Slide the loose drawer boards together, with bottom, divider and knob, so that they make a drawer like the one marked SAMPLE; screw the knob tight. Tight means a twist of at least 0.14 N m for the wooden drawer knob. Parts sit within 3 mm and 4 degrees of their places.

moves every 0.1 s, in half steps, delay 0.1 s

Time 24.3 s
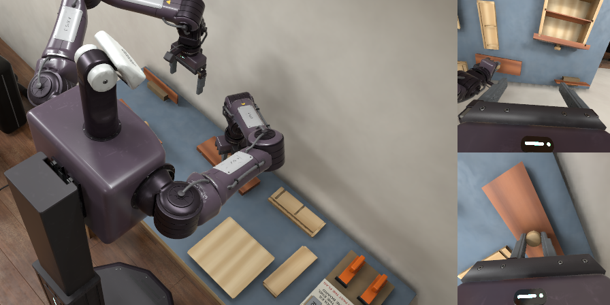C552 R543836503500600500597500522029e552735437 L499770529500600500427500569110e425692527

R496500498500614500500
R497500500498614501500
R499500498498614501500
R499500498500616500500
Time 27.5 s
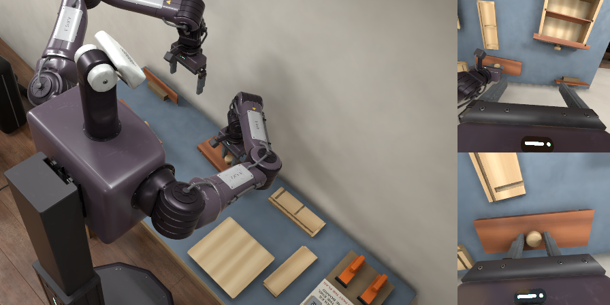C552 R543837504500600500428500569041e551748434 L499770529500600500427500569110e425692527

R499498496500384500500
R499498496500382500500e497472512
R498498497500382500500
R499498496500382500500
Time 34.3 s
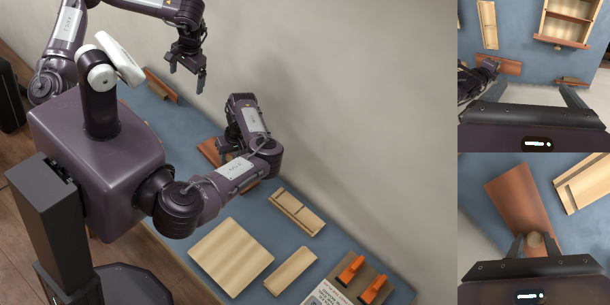C552 R543837503500600500411500455041e551740436 L499770529500600500427500569110e425692527

R499498496500382500500e491468514
R499498496500382500500
R500498497500384500500
R500498497500384500500
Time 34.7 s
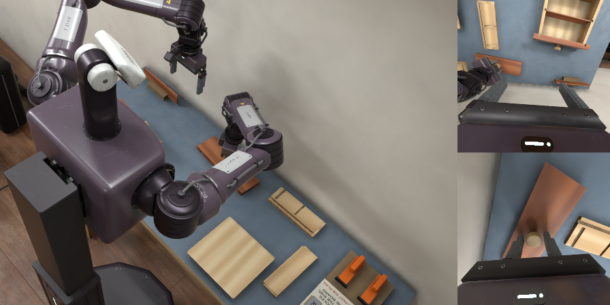C552 R543837503500600500491500400041e550732438 L499770529500600500427500569110e425692527

R499498498501382502500
R499498496501382502500
R501498494502384499500
R499498496502384499500
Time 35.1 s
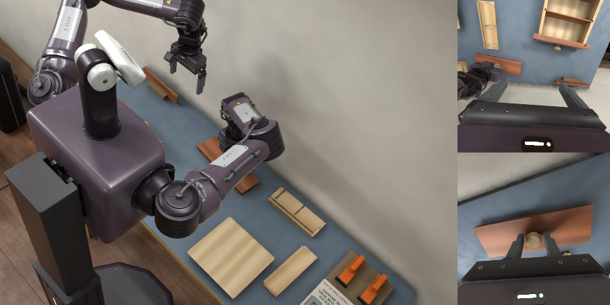C552 R543837503500600500564500423041e549728440 L499770529500600500427500569110e425692527

R500498497500384500500e492496509
R500498497500382500500e495506504
R499500496501382502500e501508502
R499498498501384502500e500508503
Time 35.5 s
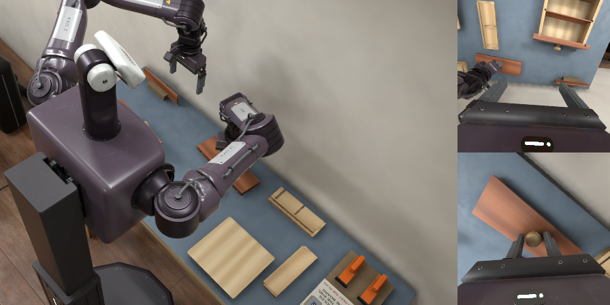C552 R543836504500600500600500502041e547725441 L499769529500600500427500569110e425692527

R499500496500392500460e495508504
R500498497502432499500
hold
R499498496500498500500
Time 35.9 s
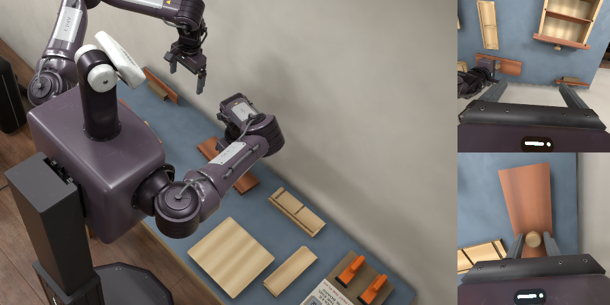C552 R543837504500600500579500561034e548725441 L499770529500600500427500569110e425692527

hold
hold
R499500496500508500500
R499500496500550500500
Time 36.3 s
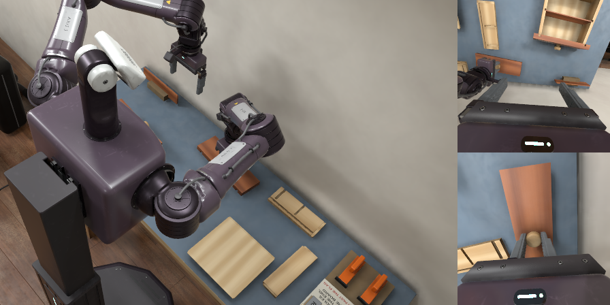C552 R543837504500600500579500561029e548724441 L499770529500600500427500569110e425692527

R498502497498594501500
R499502498498614501500
R500502497500618500500
R500502497500618500500
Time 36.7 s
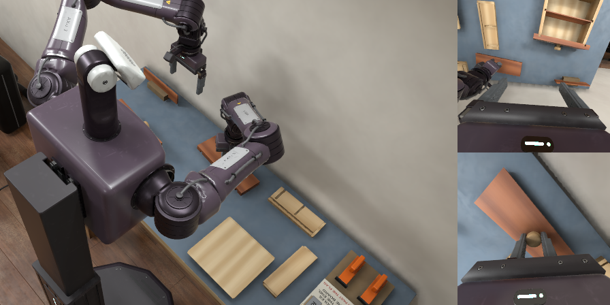C552 R543837504500600500600500495029e549730439 L499769529500600500427500569110e425692527

R500502497501618502500
R500502497501618502500
R500502497500618500500
R500502497500616500500
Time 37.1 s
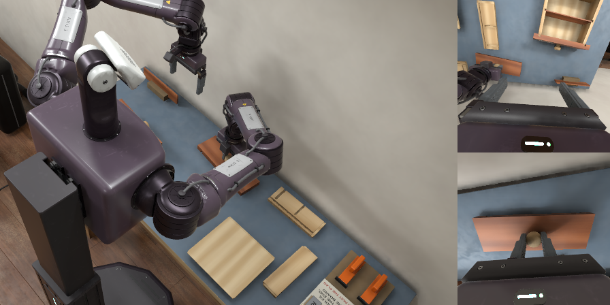C552 R543837504500600500558500419029e551737437 L499770529500600500427500569110e425692527

R499502496501616502500
R499502496501618502500
R499502496500618500500
R498502497500618500500
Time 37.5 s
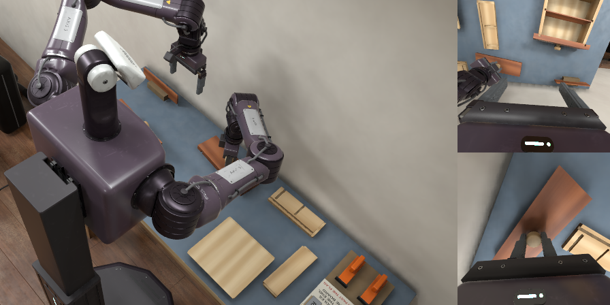C552 R543837504500600500473500404029e551744434 L499770529500600500427500569110e425692527

R498502497501618502500e493520500
R499502496501618502500e495506504
R499502496500618500500e495500506
R499502496498616501500e494504505
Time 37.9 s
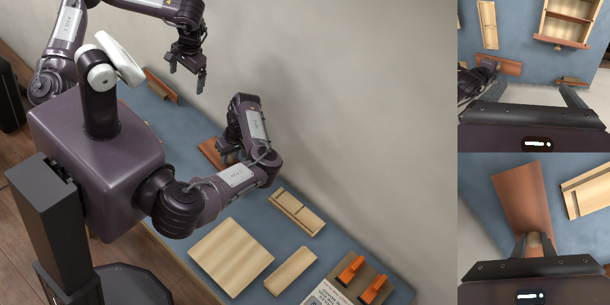C552 R543837504500600500408500462029e551747434 L499769529500600500427500569110e425692527

R499502496500616503500e495502504
R498502497500618500500e494502505
R498502497500618500500e494502505
R498502497501616502500
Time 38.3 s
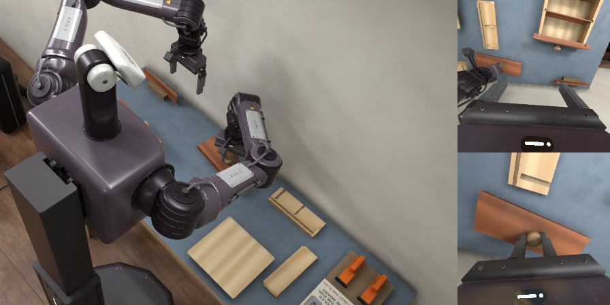C552 R543837504500600500412500548029e551747434 L499770529500600500427500569110e425692527

R498502497501608502500
R498502497501568502500
R498502497501524502500
hold
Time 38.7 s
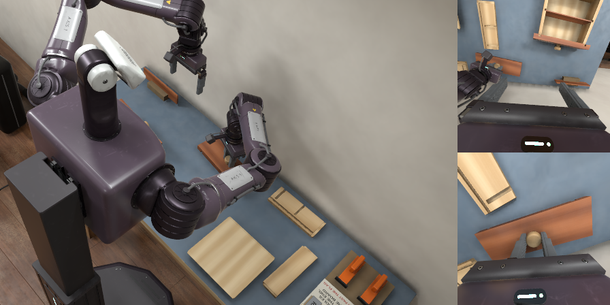C552 R543837503500600500458500591029e550750433 L499770529500600500427500569110e425692527

hold
R498502497501498502514
R498502497501498502512
hold
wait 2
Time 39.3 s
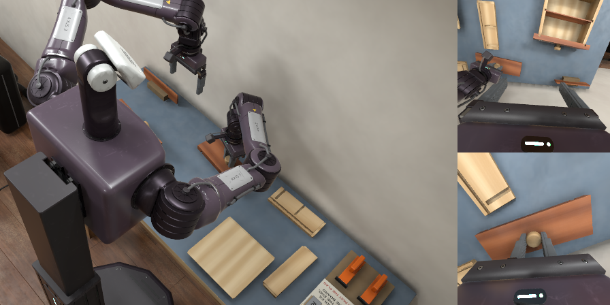C552 R543837503500600500459500591035e550750433 L499770529500600500427500569110e425692527

hold
R499498498500492500500
R499496498500450500500
R499494498500406500500e500474510
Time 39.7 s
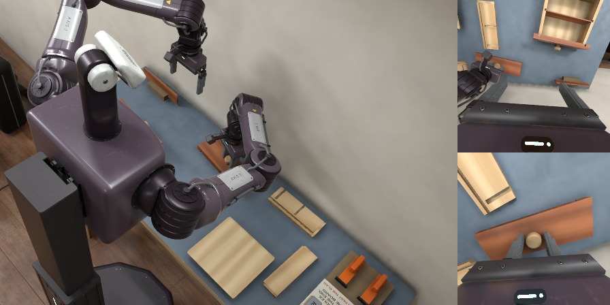C552 R543837503500600500452500587041e550750433 L499770529500600500427500569110e425692527

R500494497502386499500
R499496496502384499500
R499498496500384500500
R500498497500382500500e495472514
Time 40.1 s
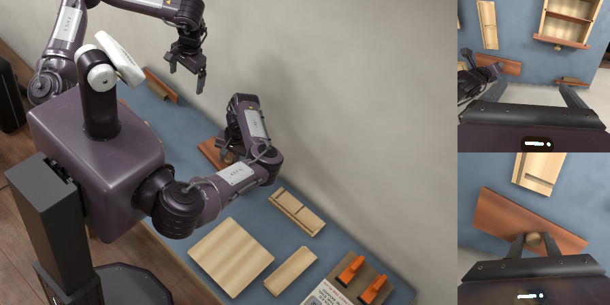C552 R543837503500600500402500521041e551745434 L499770529500600500427500569110e425692527

R500498497500382500500
R500498497500382500500
R498498497500384500500
R498498497502384499500
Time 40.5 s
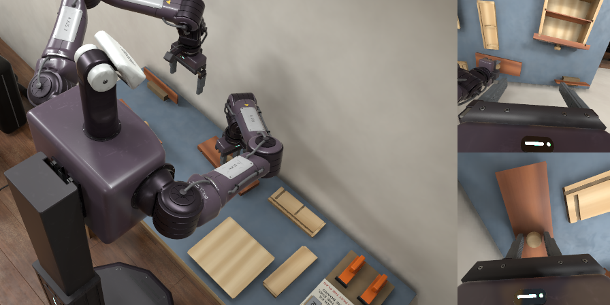C552 R543837504500600499423499436041e551740436 L499770529500600500427500569110e425692527

R499498496503382500500e495468514
R500498497501382502500
R500498497500384500500
R499498496502384499500
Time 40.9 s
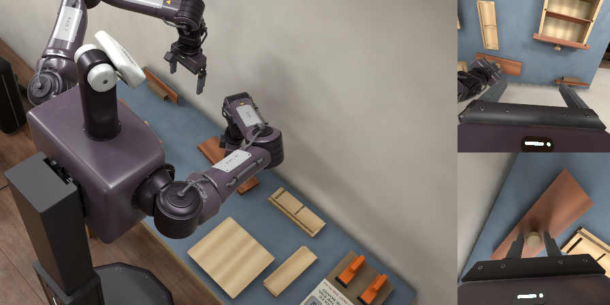C552 R543837504499600500502500400041e550733438 L499770529500600500427500569110e425692527

R500498497502384499500
R500498497500384500500
R499498496500382500500
R499498496500382500500e493494508
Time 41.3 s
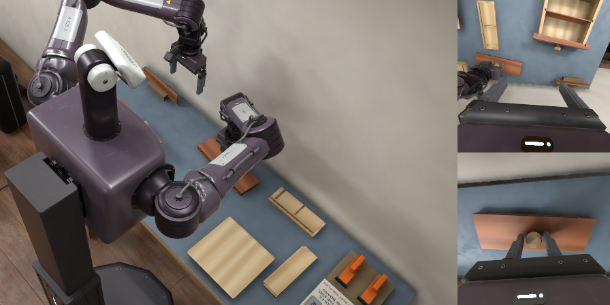C552 R543837504500600500579500439041e548726440 L499770529500600500427500569110e425692527

R499498496501384502500e501506502
R499498496501384502500e501506502
R502498499502382499500e495506504
R499502496500392500460e496510505
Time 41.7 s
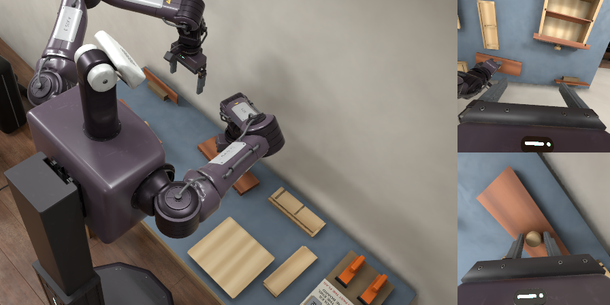C552 R543837504500600500597500524041e548725441 L499769529500600500427500569110e425692527

R498498497500434500500
R499498498500476500500
R500498497
hold
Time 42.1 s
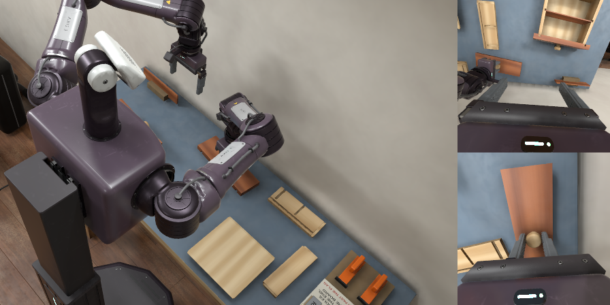C552 R543837504500600500579500562030e547725441 L499770529500600500427500569110e425692527

hold
R499500496500510500500
R499500496500550500500
R499502496500594500500
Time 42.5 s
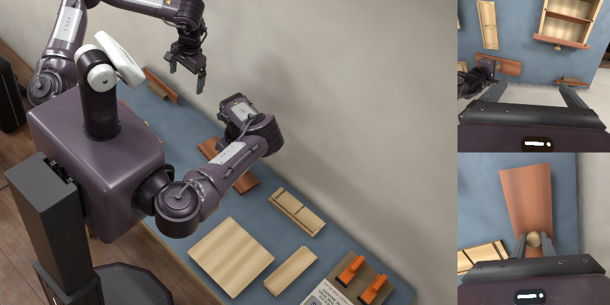C552 R543837504500600500584500555029e547725441 L499770529500600500427500569110e425692527

R500502497500614500500
R500502497500618500500
R500502497500618500500
R500502497500618500500
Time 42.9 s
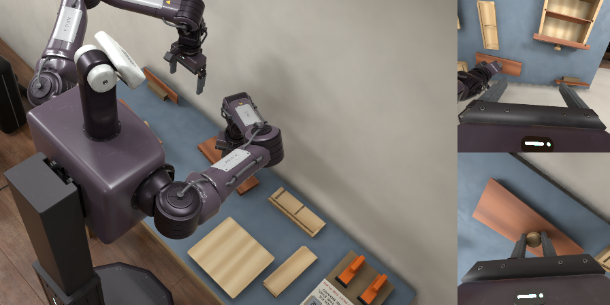C552 R543837504500600500596500474029e550732438 L499770529500600500427500569110e425692527

R499502498500618500500
R499502498500618500500
R498502497500620500500
R498502497500620500500
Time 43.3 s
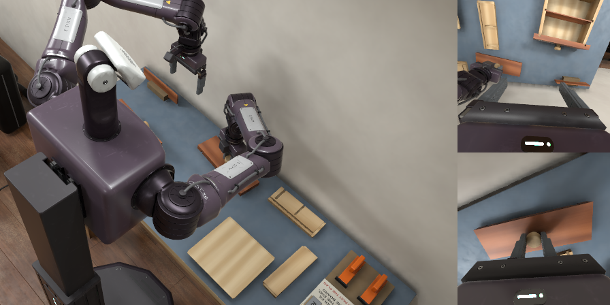C552 R543837504500600500539500408029e551739436 L499770529500600500427500569110e425692527

R498502497500618500500
R498502497500616500500
R499502498500616503500
R499502498500618503500e491518502
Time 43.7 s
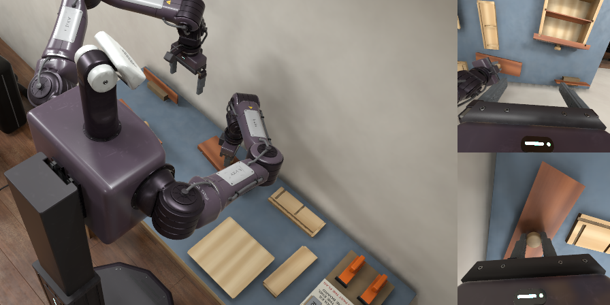C552 R543837503500600500453500412029e551745434 L499770529500600500427500569110e425692527

R499502498500618500500e492506506
R499502498498618501500e492502506
R499502498498618501500e492502506
R499502498500618500500e495500506
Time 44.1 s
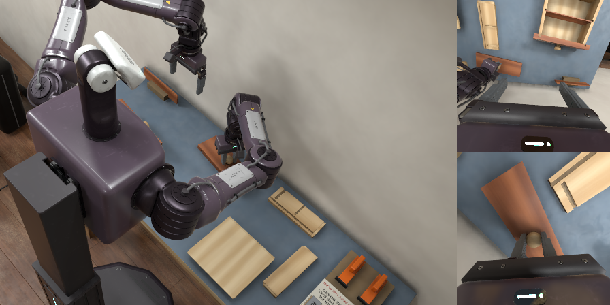C552 R543837503500600500401500483029e551747434 L499770529500600500427500569110e425692527

R499502498501618502500e496500505
R499502498500618503500e494504505
R499502498500618503500
R499502498501608502500
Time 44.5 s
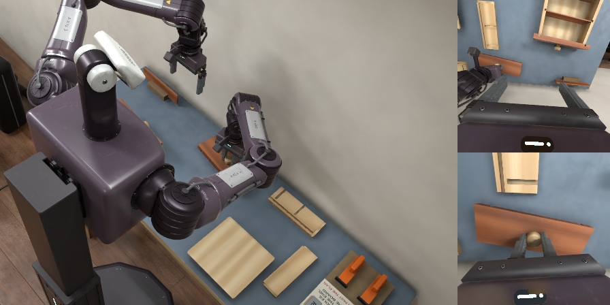C552 R543837503500600500425500567029e551748434 L499770529500600500427500569110e425692527

R500502497501568502500
hold
hold
hold
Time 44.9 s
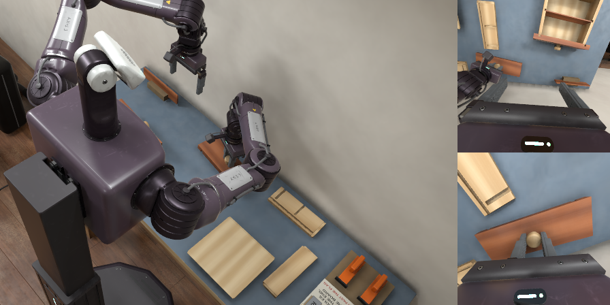C552 R543837504500600500458500591029e550751433 L499770529500600500427500569110e425692527

R500502497501500502514
R500502497501500502512
hold
hold
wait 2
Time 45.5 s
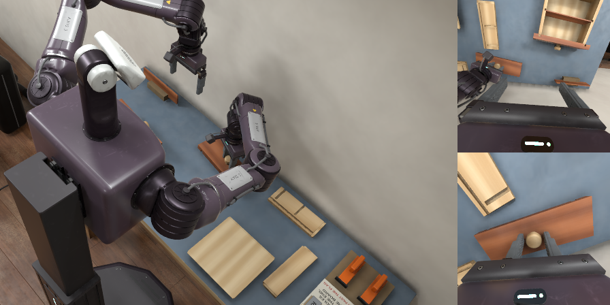C552 R543838504500600500459500591041e550751433 L499770529500600500427500569110e425692527

R498496497500482500500
R498494497502452499500
R498494497502422499500e502478509
R500496497500398500500
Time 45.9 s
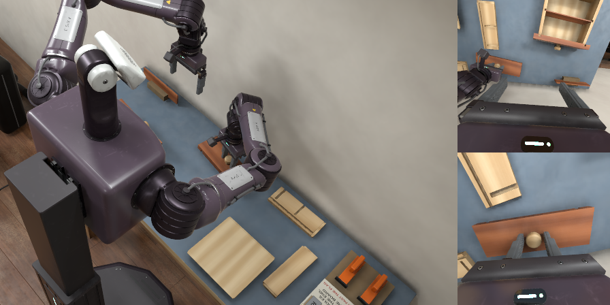C552 R543837503500600500437500578041e550750433 L499769529500600500427500569110e425692527

R500498497500386500500
R499498496502384499500
R499498496502384499500
R499498496500384500500e495472514
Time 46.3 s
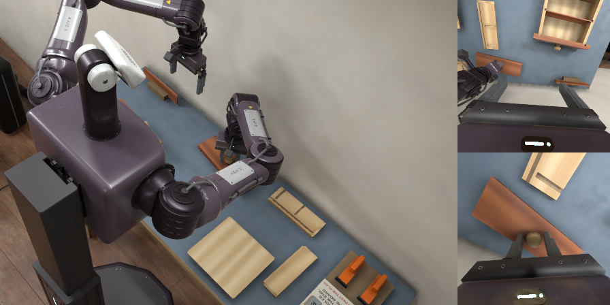C552 R543837503500600500400500503041e551745434 L499770529500600500427500569110e425692527

R500498497500382500500
R500498497500382500500
R498498497500382500500
R499498498502384499500e492470513
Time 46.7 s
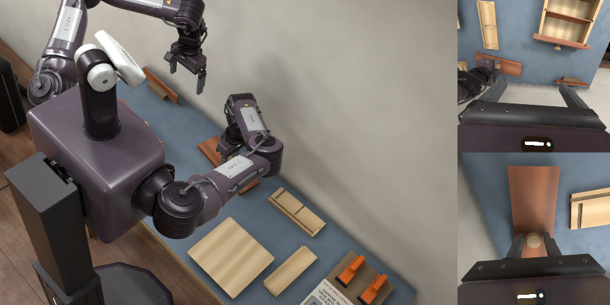C552 R543837503500600500435499424041e551739436 L499770529500600500427500569110e425692527

R500498497502384499500
R499498496500382500500
R499498496500382500500
R499498496500384500500
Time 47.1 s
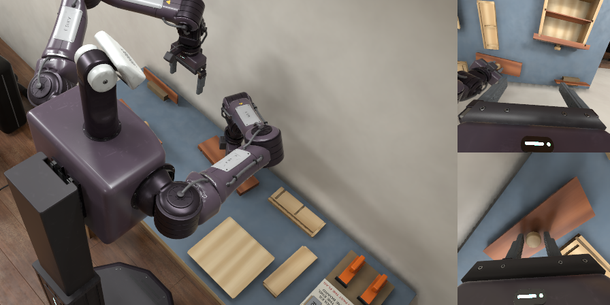C552 R543837504500600500520500402041e550732438 L499770529500600500427500569110e425692527

R500498497501384502500e482466516
R500498497501384502500e488478514
R500498497502384499500e493494508
R499500496502382499500e497504502
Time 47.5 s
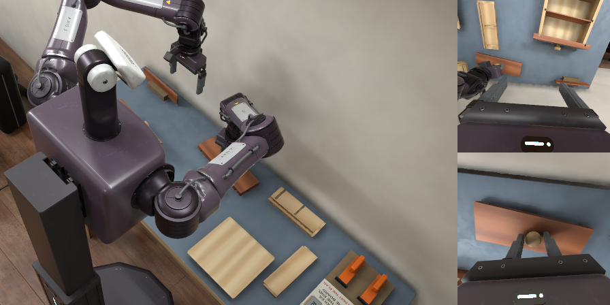C552 R543837504500600500589500454041e548726441 L499770529500600500427500569110e425692527

R500498497501382502500e498504504
R500498497501384502500e498506501
R500498497502394499500e500510500
R499500496500410500500e500514503
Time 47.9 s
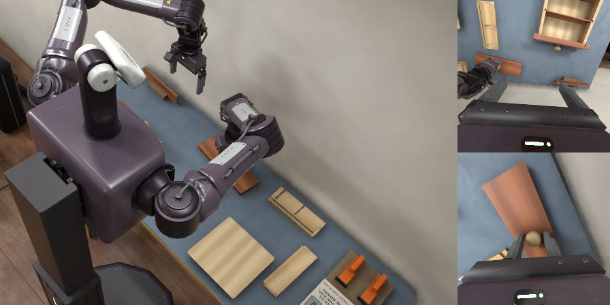C552 R543837504500600500592500540041e548725441 L499769529500600500427500569110e425692527

R499498496500438500500e500514500
R499498496500472500500
hold
hold
